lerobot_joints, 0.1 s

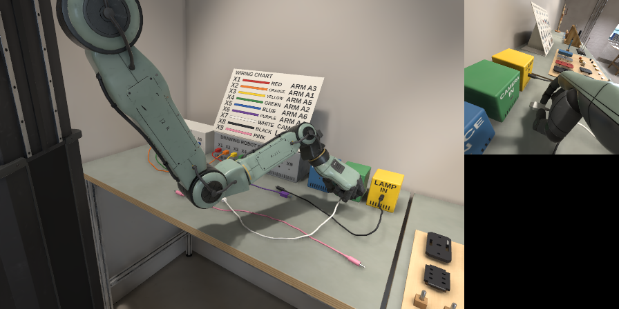R joints -39 23 87 -30 -78 76, 653 354 45, 22 31 -93, 85 -53 2, 4, tips 23 40 128, 25 71 130, 8 54 75, -14 52 67. Torso joints 662. Base. Camera 351 -508 493, -7 93 -36, 99 9 4
{"j1.pos": -39.0, "j2.pos": 23.1, "j3.pos": 86.7, "j4.pos": -29.8, "j5.pos": -77.8, "j6.pos": 76.1, "grip.pos": 3, "thumb_x.pos": 22.8, "thumb_y.pos": 39.9, "thumb_z.pos": 127.8, "index_x.pos": 25.1, "index_y.pos": 71.0, "index_z.pos": 130.2, "middle_x.pos": 8.1, "middle_y.pos": 54.2, "middle_z.pos": 75.5, "ring_x.pos": -13.6, "ring_y.pos": 52.2, "ring_z.pos": 66.9, "t1.pos": 662.3, "forward.pos": 0.0, "left.pos": 0.0, "turn_left.pos": 0.0}

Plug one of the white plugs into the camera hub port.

{"j1.pos": -39.1, "j2.pos": 23.2, "j3.pos": 86.3, "j4.pos": -29.8, "j5.pos": -77.3, "j6.pos": 76.4, "grip.pos": 0, "thumb_x.pos": 23.7, "thumb_y.pos": 47.9, "thumb_z.pos": 124.8, "index_x.pos": 26.1, "index_y.pos": 63.0, "index_z.pos": 126.1, "middle_x.pos": 8.1, "middle_y.pos": 53.7, "middle_z.pos": 75.1, "ring_x.pos": -13.6, "ring_y.pos": 52.3, "ring_z.pos": 66.9, "t1.pos": 662.3, "forward.pos": -0.1, "left.pos": 0.0, "turn_left.pos": 0.0}
